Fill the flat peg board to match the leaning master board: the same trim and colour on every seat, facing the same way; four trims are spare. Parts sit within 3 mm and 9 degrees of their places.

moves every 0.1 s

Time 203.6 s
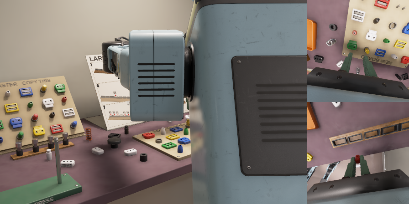C514 R636582563500600500580500560014e676525497 L537586547500600500422500437028e474532505

R470500485500502500500e495495504 L468501491500492500500
R461501481500503500500e493496505 L457500489500490500500
R455502478500503500500 L452500489500488500500
R452502475499502500500 L452501488500488500500
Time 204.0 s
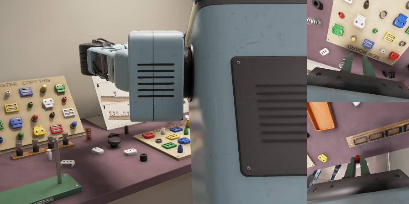C514 R618583554501600500582499557014e673523498 L519586542500600500433500425028e458532498

R452502474499502500500 L451501486500489500500e460499473
R452501474500503501500 L449500485500489500500e461497470
R452499474500503501500 L448499485499489500500e465498469
R452499475499502500500 L449500485499489500500e467500467
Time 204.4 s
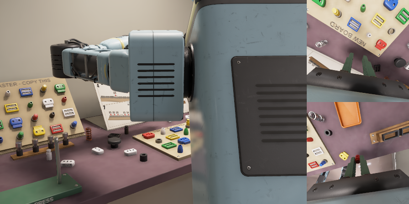C514 R597583542500600500584500554014e665522503 L496586536501600500447501415028e441532485

R452499477499502500500e472495514 L450503487500489501500e470501466
R452500478500503500500e470495514 L452507489500489501500e475503468
R453498478500503501500e468495511 L464510492500491500500e482503475
R455499476500502500500 L478514495500494500500
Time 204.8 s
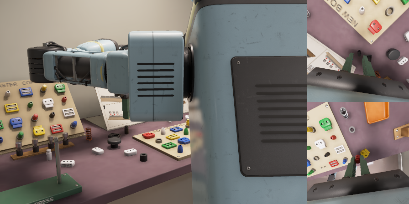C514 R576583532500600500586500550014e652520508 L478589531501600501460501408028e431533471

R455499476500502500500 L490512498
R453499477500503501500 L497507500
R452500478500503501500e459497507
R453501478500502500500 L500501500500499500500
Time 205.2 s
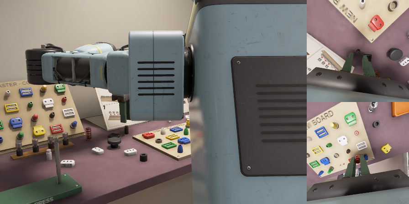C514 R556582522500600500588500547014e634519511 L477592531500600501461501408028e430534469

R454504476500502500500
R456508474500503501500
R465515479
R476519486500501500500e474507498
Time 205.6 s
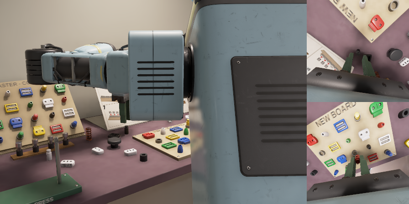C514 R539587512500600500590500544014e617521512 L477592530500600501462501407028e430534469

R489516494500501500500
R497511498
R501508500
R500504501
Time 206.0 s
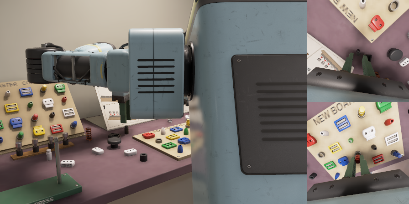C514 R537592511500600500590500543014e613524511 L477592531500600500462501407028e430534469

hold
R500500500
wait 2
R500505500 L500508500
R499509499 L500516499
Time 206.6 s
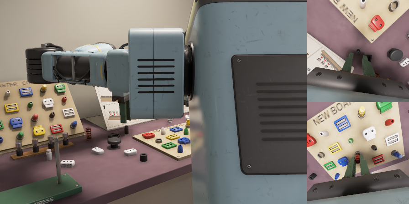C514 R537593511500600500590500543014e613524511 L477593531500600501462501407028e430534469

R499510499 L500518499
R499507500 L500515500
R500506500 L500510500
R500506500 L500505500
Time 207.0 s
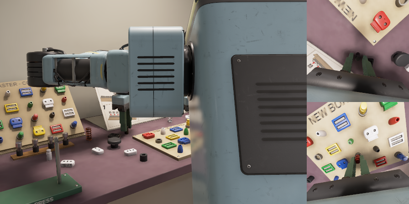C514 R537596510500600500590500543014e613526511 L477600530500600500462501407028e430536469

R500506500 L500502500
R500508500
hold
hold
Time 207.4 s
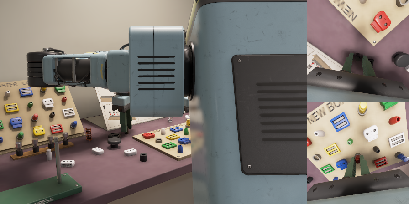C514 R537598510500600500590500543014e613527511 L477600530500600501462501407028e430537469

hold
hold
R500500500500500500514 L500500500500500500481
R500500500500500500510
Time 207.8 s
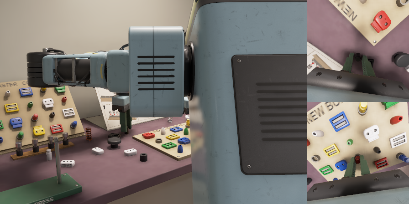C514 R537598510500600500590500543022e612528511 L477600530500600501462501407020e430537469

hold
hold
R500499500 L500498500
R500493500 L500491499500500500494
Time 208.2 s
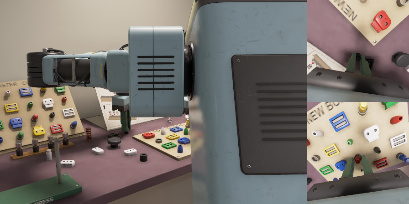C514 R537598510500600500590500543024e612528511 L477600530500600500462501407014e430537469

R500487500 L500481499
R502480500 L501471498
R505475501 L503466496
R510478504 L507470492
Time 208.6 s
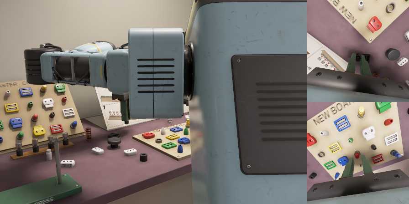C514 R538590511500600500590500543024e614523511 L477589529500600501462501407014e429533468

R514486506e515490501 L510479489
R510493505e510491499 L507490493e501496502
Re504498500
L500499500
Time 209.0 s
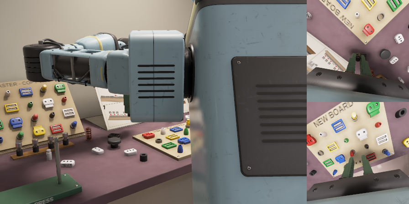C514 R542586512500600500590500543024e618520512 L480583526500600501462501407014e429531468

hold
R501500500500501500527 L501500500500502500500
R508500503500506500500 L505500497500507500500
R517501508500512500500 L509500493500513500500
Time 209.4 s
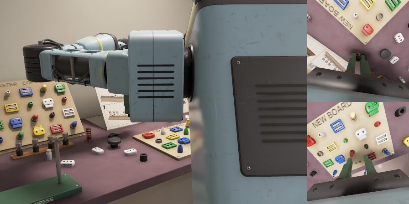C514 R543586513500600500592500540042e620521512 L481583526500600500458501409014e429531468

R524501510500516500500 L511499491500516500500
R529501511500518500500 L511499491500517500500
R533501513500518500500e531495499 L511500490500517500500
R535501515500518500500 L511501488500517500500
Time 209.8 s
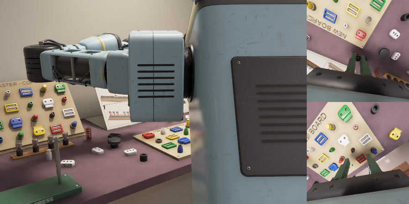C514 R555587518500600500599500515051e632520512 L486583522500600501436501423014e429532469

R536500514500519500500 L512500487500517500500e501497501
R537500513500519500500 L514499485499517500500
R537500513500518500500 L515499484500517500500
R537501513500518500500 L515501484500517500500
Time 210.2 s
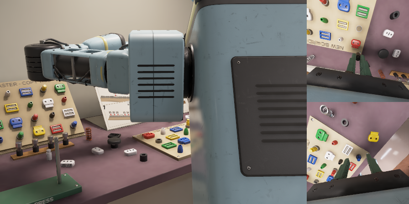C514 R572587525500600500599500486051e647519509 L492583515500600501418500442013e430531469

R535501513500518500500 L516501485500517500500
R532503512500518500500e523500491 L517500485500517500500
R525508510499515499500e517500494 L516502485500517500500
R517511507500510499500 L515504485500517500500
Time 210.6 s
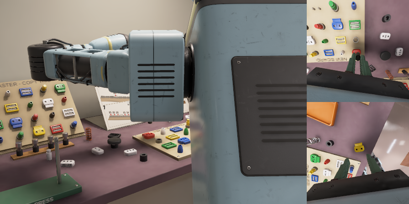C514 R585588530500600500592500461051e657520506 L499583509500600501406500466014e431531472

R508510504500505500500 L513505487500516500500
R502506501500502500500 L512506490500516500500
R500503500 L510510493500514500500
L507514495500510500500
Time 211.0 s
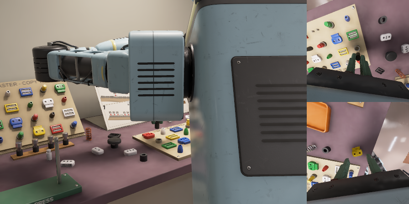C514 R587591531500600500590500456051e659521506 L504586504500600501401500487014e433533474

L504514497500506500500
L502512498
L500508499
L499504499
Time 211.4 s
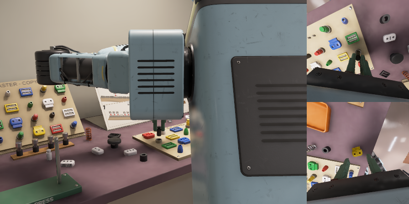C514 R587591531500600500590500456051e659521506 L505592503500600501400500494014e433536475

hold
hold
hold
R499513502 L500500501500507500500e501496501
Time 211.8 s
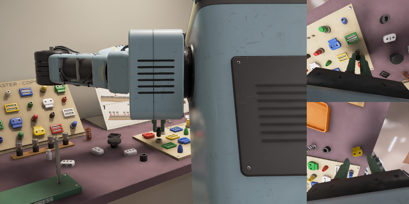C514 R587592531500600500590500456051e659521506 L505592503500600501400500496014e433536475

R498525503 L500500501500514500500
R499524503500499500500 L500500500500517500500
R499516502 L499500499500517500500
R500511501 L499500499500516500500
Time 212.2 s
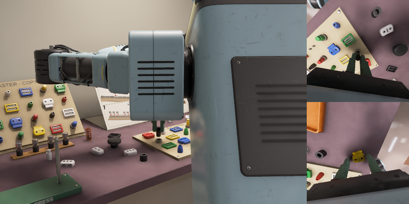C514 R587601532500600500590500457051e657527507 L505592503500600501402500521014e433535475

R500508500 L500501500500516500500
R500505500 L500501500500517500500
L500500500500517500500
L500500499500517500500
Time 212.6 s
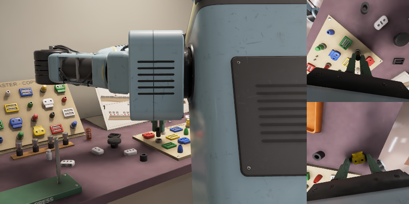C514 R587603532500600500590500457051e657528507 L505592503500600501411500545014e433535474

L500500499500517500500
L500500500500516500500
L500500500500516500500e500496500
L500500500500515500500
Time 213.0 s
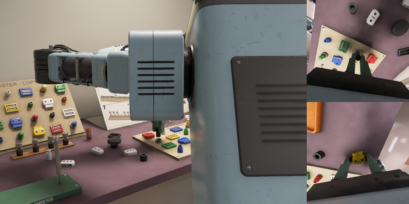C514 R587603532500600500590500457051e657528507 L505592503501600501425500566014e433535474

L500500499500514500500
L500500499500509500500
L500500500500504500500
hold
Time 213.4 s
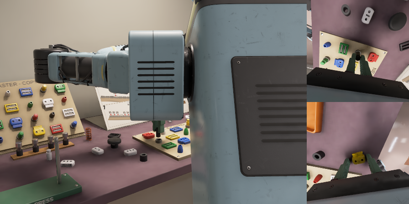C514 R587603532500600500590500457051e657528507 L505592503501600501433500575014e433535474

hold
L500503501500496500500
L501506502500493500500
L501507501500495500500
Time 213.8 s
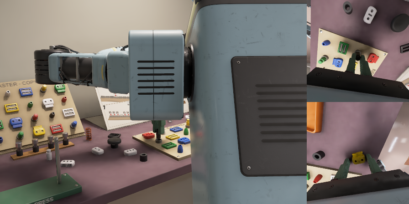C514 R587603532500600500590500457051e657528507 L505593503501600501430500571014e433535475

L500507500
L500506500
L500506500
L500506500
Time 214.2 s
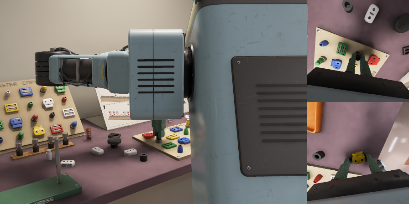C514 R587603532500600500590500457051e657528507 L505596503501600501429500570014e433537475

L500505500
hold
hold
R500500500500500500478 L500502500500500500515
L500502500500500500510
